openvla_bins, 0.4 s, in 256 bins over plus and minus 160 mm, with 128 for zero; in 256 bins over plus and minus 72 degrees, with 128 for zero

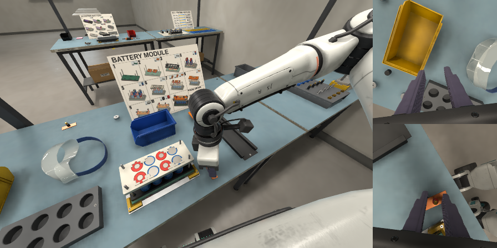R 91 153 425, 20 72 67, -20 70 -69, 28. L -509 131 264, 0 70 71, 48 -62 62, 38. Base. Camera 427, 0 -70 -71

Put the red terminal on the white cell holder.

128 128 128 128 128 128 0 128 128 128 128 128 128 76 128 128 128
